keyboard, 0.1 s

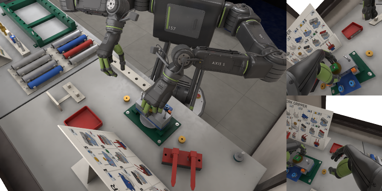R -87 593 538, 31 90 -31, -71 0 -71, 26, tips 15 26 124, 23 67 126, 6 67 125, -10 40 66, -22 39 60. L 45 664 423, 0 100 1, 70 -1 71, 45, tips 15 -17 124, 24 -76 125, 6 -77 125, -10 -41 66, -21 -39 60. Base. Camera 757, 1 81 58, 100 -1 0

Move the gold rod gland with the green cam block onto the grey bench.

L> x5 thumb 0 -1 0 index 0 -3 0 middle 0 -3 0
